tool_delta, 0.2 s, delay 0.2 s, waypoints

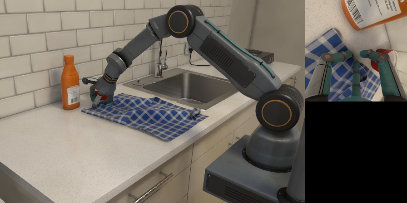R -220 483 1213, -42 84 34, 21 -28 94, 24, tips 0 -20 144, 16 10 145, -17 11 145. Camera 1412, 2 36 93, 100 -5 0

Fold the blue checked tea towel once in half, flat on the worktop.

R498500504500499501493t500500501i497498500m503497500
